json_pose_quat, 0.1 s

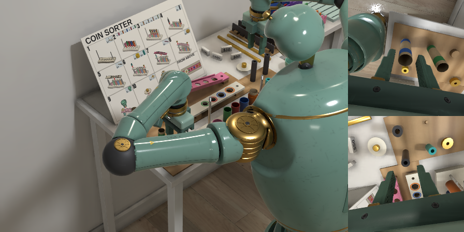R 498 -214 140, 0 0 -100, -100 0 0, 40. L 357 265 87, 0 0 -100, 100 0 0, 38. Base. Camera -605 1068 1241, 59 -49 -64, -64 -77 0
{"right": {"position": [0.498, -0.214, 0.140], "rotation": [0.000, 0.707, -0.707, -0.001], "gripper": 0.040}, "left": {"position": [0.357, 0.265, 0.087], "rotation": [0.001, -0.708, -0.706, 0.001], "gripper": 0.038}, "base": [0.000, 0.000, 0.000]}

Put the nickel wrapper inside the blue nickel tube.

{"left": {"position": [0.357, 0.266, 0.088], "rotation": [0.000, -0.708, -0.706, 0.000], "gripper": 0.033}}
